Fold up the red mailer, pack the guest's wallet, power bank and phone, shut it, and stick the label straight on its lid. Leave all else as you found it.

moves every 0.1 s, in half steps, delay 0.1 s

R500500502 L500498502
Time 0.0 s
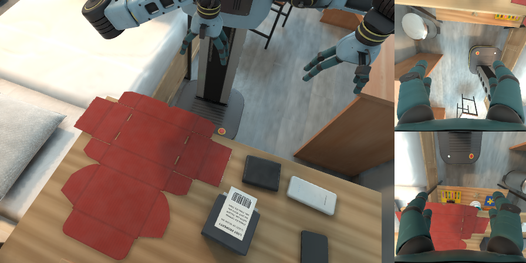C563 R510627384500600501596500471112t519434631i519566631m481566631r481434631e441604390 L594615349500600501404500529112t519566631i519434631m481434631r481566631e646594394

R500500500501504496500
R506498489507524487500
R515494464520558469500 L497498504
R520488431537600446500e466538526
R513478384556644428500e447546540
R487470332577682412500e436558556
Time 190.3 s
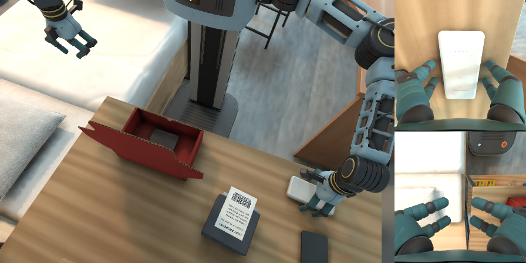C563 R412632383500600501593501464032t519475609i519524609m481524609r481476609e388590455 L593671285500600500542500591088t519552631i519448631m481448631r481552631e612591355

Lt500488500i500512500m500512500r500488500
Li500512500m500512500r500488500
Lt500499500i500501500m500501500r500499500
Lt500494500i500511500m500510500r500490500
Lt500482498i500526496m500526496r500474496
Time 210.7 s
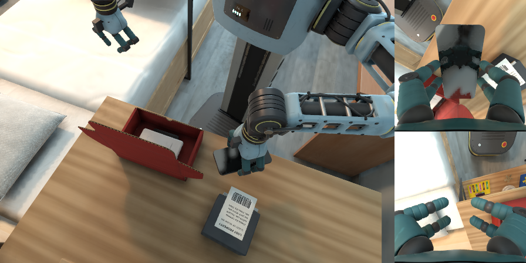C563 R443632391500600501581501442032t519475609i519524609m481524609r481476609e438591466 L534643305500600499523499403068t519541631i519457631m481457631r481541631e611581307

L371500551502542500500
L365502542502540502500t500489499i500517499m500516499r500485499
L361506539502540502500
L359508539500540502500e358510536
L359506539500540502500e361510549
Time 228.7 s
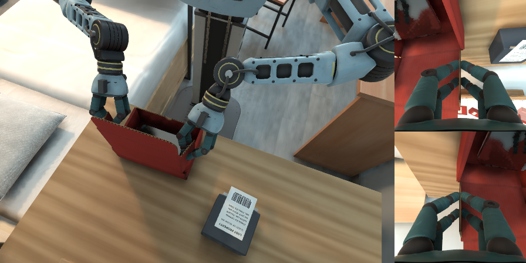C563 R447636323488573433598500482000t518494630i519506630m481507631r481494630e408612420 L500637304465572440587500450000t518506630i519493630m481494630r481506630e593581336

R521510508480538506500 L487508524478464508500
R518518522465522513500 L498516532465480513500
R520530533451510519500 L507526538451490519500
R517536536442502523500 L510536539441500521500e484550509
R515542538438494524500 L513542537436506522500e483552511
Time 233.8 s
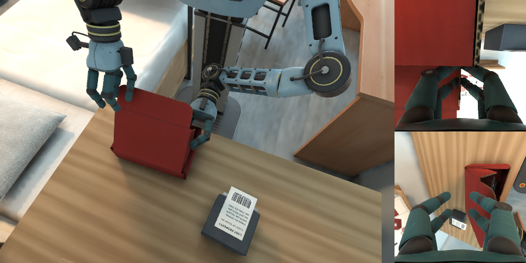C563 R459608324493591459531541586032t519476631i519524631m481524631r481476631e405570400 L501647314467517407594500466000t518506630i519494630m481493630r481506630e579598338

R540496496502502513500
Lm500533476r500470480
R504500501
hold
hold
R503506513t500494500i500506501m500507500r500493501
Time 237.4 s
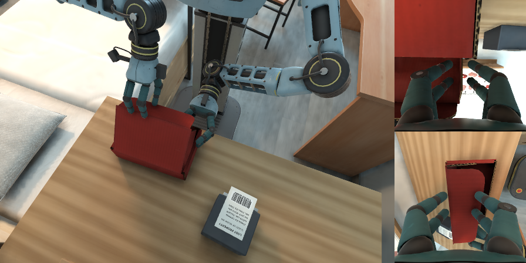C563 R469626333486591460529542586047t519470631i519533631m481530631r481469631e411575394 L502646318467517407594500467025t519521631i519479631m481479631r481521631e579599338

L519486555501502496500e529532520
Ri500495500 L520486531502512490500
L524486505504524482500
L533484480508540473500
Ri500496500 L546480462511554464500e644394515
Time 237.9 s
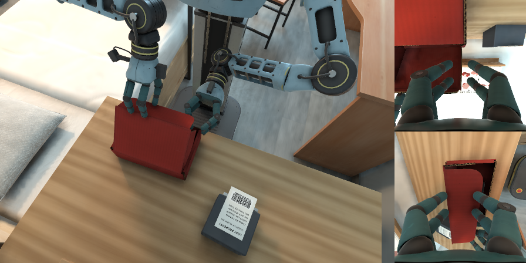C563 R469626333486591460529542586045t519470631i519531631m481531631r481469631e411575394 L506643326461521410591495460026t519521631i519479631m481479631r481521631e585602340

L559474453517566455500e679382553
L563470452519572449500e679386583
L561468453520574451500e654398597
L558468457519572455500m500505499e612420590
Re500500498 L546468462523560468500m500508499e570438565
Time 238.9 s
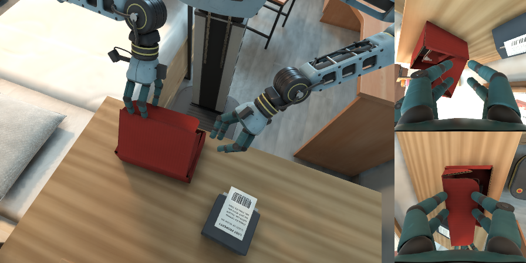C563 R469626332486591460529542586042t519470631i519527630m481531631r481469631e411575394 L521639312434568468541496409026t519521631i519479631m481479631r481521631e623572356

Rm500499501 L488526487585474511500
Ri500504501 L486526487590472510500
Ri500504501 L486526487592472510500
Ri500504501 L486526489591472512500
L488524489587472512500
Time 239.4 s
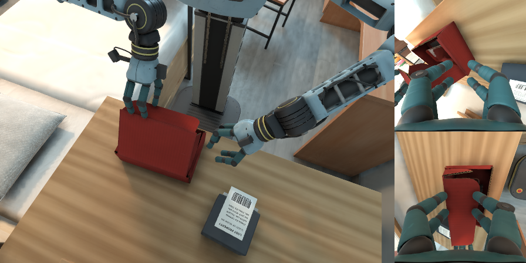C563 R469626332486591460529542586044t519469631i519530631m481531631r481469631e411575394 L519645310433574499555548432026t519521631i519479631m481479631r481521631e616572349

Ri500503500m500500499 L488522489579474512500
L483522493567478510500
L469524500554482507500
L453528509538488506500
L437536518522492502500e453546482
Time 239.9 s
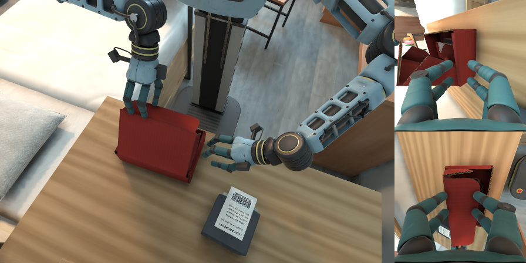C563 R469626332486591460529542586045t519469631i519531631m481531631r481469631e411575394 L516650309427564523558577473026t519521631i519479631m481479631r481521631e607580343

L437538520e458546487
L454536517e471538494
Ri500501500 L473532513e480532498
L486524507m500497501e489526502
L495518503m500496501
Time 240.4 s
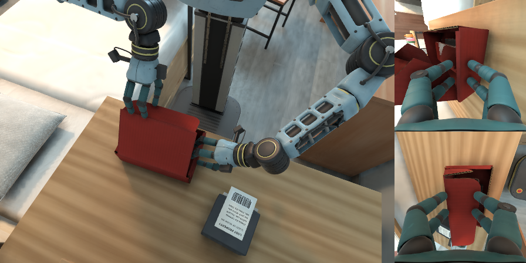C563 R469626332486591460529542586046t519469631i519532631m481531631r481469631e411575394 L506657311425562525558579480026t519521631i519479631m481482630r481521631e600588341

Ri500500501
Ri500499500 L498504502m500496501
hold
Lm500497501
Ri500499500
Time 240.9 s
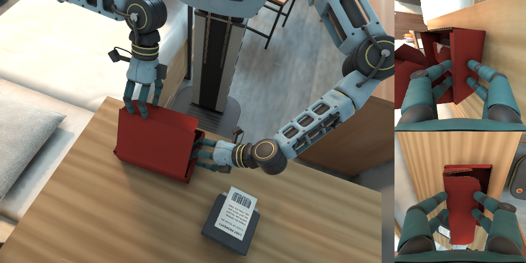C563 R469626333486591460529542586046t519469631i519532631m481531631r481469631e411575394 L506659311425562525558579479026t519521631i519479631m481479631r481521631e600590341

Lm500497501
L498492500
Ri500498500 L500486498
L501478494
L506474493500498500500
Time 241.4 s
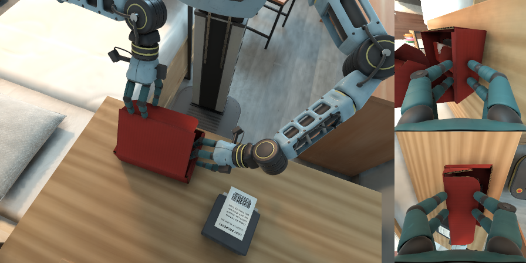C563 R469626333486591460529542586046t519469631i519531631m481531631r481469631e411575394 L506658311425562525558579480026t519521631i519479631m481479631r481521631e600590341

L512480490
L518492491m500496501
L515506495
L511516498
L504518501
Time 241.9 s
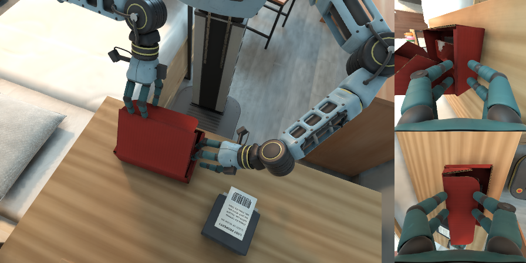C563 R469626333486591460529542586045t519469631i519531631m481531631r481469631e411575394 L509656309425562524558579480026t519521631i519479631m481478631r481521631e601589341

L500516502
Lm500499500
L498506502
hold
Lm500501500
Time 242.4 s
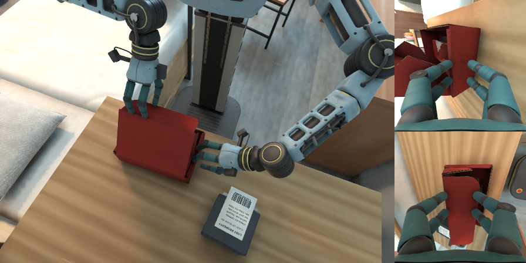C563 R469626333486591460529542586045t519469631i519531631m481531631r481469631e411575394 L509658309425561525558579480027t519521631i519478631m481476631r481521631e601590342

Li500502501m500502500
hold
R501504496 L497504504m500503500
R506510489 L498508502
R512518480 L500510502i500503500m500503500
R513526474 Lm500504499
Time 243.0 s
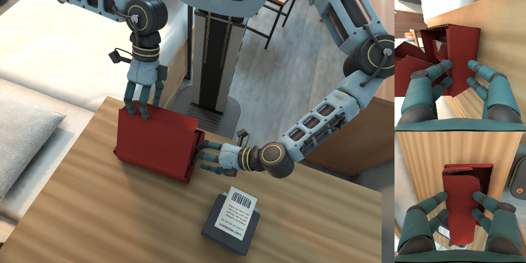C563 R470626332486591460529542586045t519470631i519531631m481531631r481469631e411575393 L509658309425561525558579480027t519521631i519477632m481477632r481521631e601591342

R513536476 Li500504499
R507542485i500498501 Lm500505499
R505548497 Li500505499m500506499
R505550507m500500501 Li500506499
R506552511i500498500 Lm500507499
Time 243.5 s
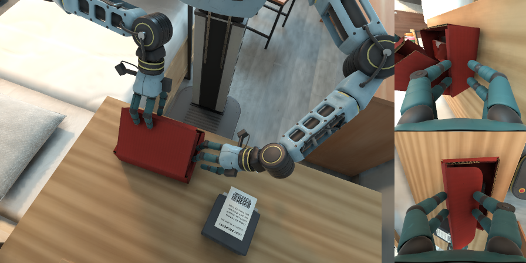C563 R472634329486591461529542586045t519469631i519531632m481531631r481469631e414578391 L510658309425561525558579480028t519521631i519476632m481476632r481521631e601591342

R507554516 Li500507498m500508498
R507552516
R503546513r500501501 Li500507499m500508498
R502538509m500498500 Li500507499m500508498
R499524504i500496499
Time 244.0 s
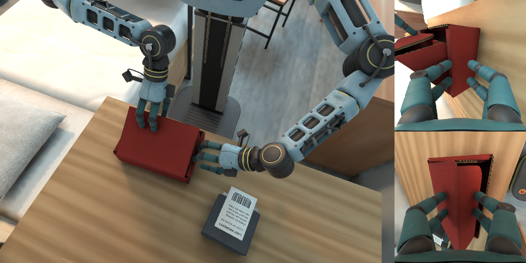C563 R473643332486591460529542586048t519468631i519532632m481533632r481468631e415583391 L509658309425561525558579480027t519521631i519478631m481477631r481521631e601591342

Rt500504499i500492498m500492498r500507499 Lm500509498
Rt500506499i500489498m500489498r500509498 Li500507499
Rr500509498
Rm500492499 Li500508499
Rt500502500i500495499m500496499r500505499 Lm500509498
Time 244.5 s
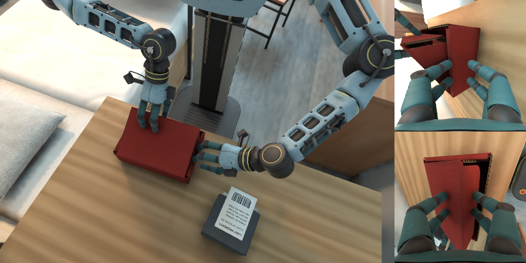C563 R473645332486590460529543586042t519471630i519529631m481529631r481470631e415584391 L509658309424561525557579480027t519521631i519478631m481478631r481521631e601591342

Rt500502500i500496499 Lm500510498
R498504502502500500500t500501500i500498500m500498500r500503500
R499506504506500499500t500501500i500499500m500499500r500501500
R502508511513500497500t500499500i500501500m500501500r500499500
R503512513524500493500t500497500i500502500m500502500r500497500 Li500508498m500510498
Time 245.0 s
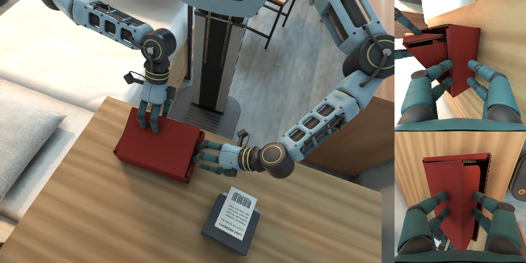C563 R473645332486591461529541586044t519470631i519530631m481530631r481469631e415584391 L509658309424561525557579480026t519521631i519478631m481478631r481521631e601591342

R503514517535500489500t500496500i500503500m500503500r500496500
R503514515544500484500r500498500
R502514513549500481500
R502518509553500480500
R501522506551500482500r500502500
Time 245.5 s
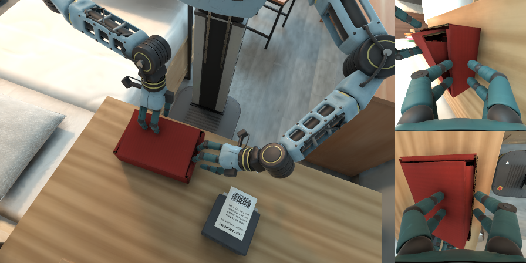C563 R474648335494599486532515594053t519464631i519533631m481533631r481463631e416585390 L509658309424561525557579480026t519521631i519479631m481478631r481521631e601591342

R503524505542500484500t500502500
R501522504529500489500r500503500 Lm500510497
R502516502
R500510502509500498500r500503500 Lm500511497
Rr500504500
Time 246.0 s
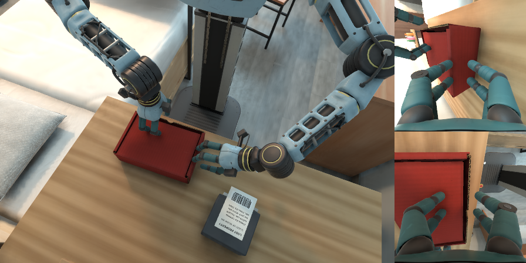C563 R475651336503600509532491594052t519465631i519533631m481534631r481464631e421588387 L509658309424561525557579480026t519521631i519479631m481479631r481521631e601591342

L500510502i500508499
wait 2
R500502502r500504500 L500506502
R500490502e502482498 L500492502e495482497
R500470502r500505500e502464498 L500474502i500508498e495464497
R500448502i500502500m500501500r500502500e500448500 L500452502e496446497
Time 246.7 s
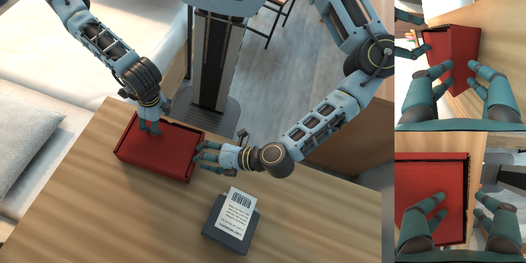C563 R475651336503599510532489594052t519466631i519533631m481534631r481466631e421588387 L509657309425561525558579480023t519521631i519481631m481483630r481521631e601590342

R501432504r500499500e500440500 L499434504i500501499m500501500e498438498
R501430506t500499500r500498500e500438500 L501430504i500495501m500493502e498438498
R499436504m500501500r500497500e500440500 L499436504i500493501m500491502e496442499
R500452502e502446498 L500450502i500494501e490448498
R498470500e502462498 Le490464498
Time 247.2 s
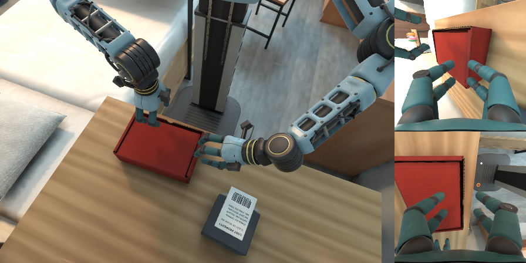C563 R475638336503599510532489594054t519465631i519535631m481534631r481466631e421576387 L509645309425562524558579480023t519521631i519481630m481482630r481521631e601579342

R500486502 L500486502
hold
hold
hold
hold
R480494486492500490500t500495501i500505500m500505500r500495501 L508498502483506494500t500499499
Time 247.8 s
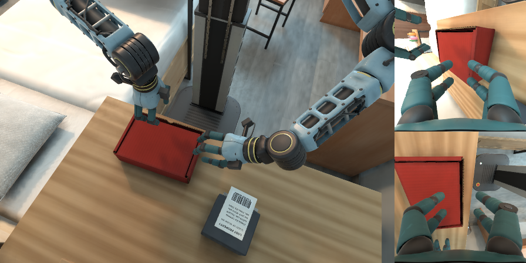C563 R475636336503599510532489594054t519465631i519535631m481534631r481465631e421571387 L509643309425562524558579480025t519521631i519479631m481480631r481521631e600574341

R461490470484500480500m500506500 L516496499466512487500t500495499i500505499m500505499r500495499
R439486449475500471500t500496500m500505500 L527492497447520479500t500499500i500499500m500499500r500499500
R423484435471502463500r500498500 L533488497434524472500t500497499i500505499m500505499r500494499
R412482423466502458500 L538486495425528468500t500501501i500500501m500499501r500500501
R408482418464502458500 L540488496421528468500m500500501
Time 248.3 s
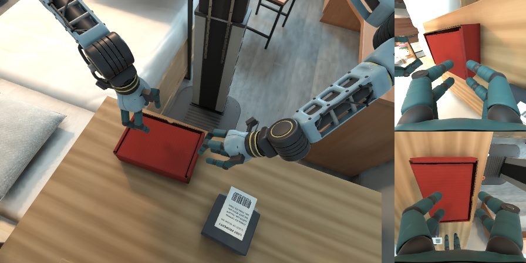C563 R467634329516599500531495595063t519460631i519539631m481540631r481461632e415572392 L513643308433573514563565457021t519518631i519481630m481481630r481519631e604569342

R414486423467502461500 L542488494421528468500e525444509
R425490436472502468500 L542490496421528468500t500501500r500501500
R451494459480502478500 L542492496421530468500
R473498480 L542494496421530468500
L538496493420528470500
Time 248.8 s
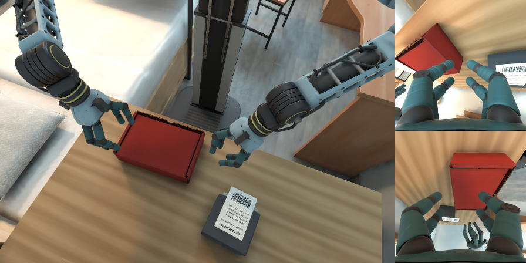C563 R452631314541590482531505595063t519460631i519540631m481540631r481460631e410576398 L523642305452586481560516421022t519519631i519481631m481481631r481519631e611559345

L537500491418528469500
L535506487418528469500
L534510484418528469500
L533514478418526469500
L533518476418526469500
